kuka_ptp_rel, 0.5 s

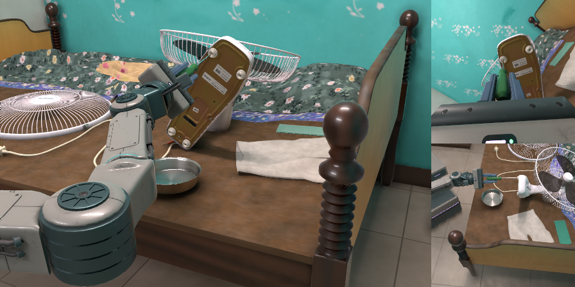R joints 34 90 93 112 -9 -33 150, 659 314 758, 69 71 13, 51 -35 -78, 23. Torso joints 159. Camera 390 -649 1007, 30 87 -39, 94 -33 -2

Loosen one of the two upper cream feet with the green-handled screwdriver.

PTP_REL {A1 -1.26, A2 -0.97, A3 -0.67, A4 -1.68, A5 -0.97, A6 0.20, A7 -1.50}
GRIP(0.0)
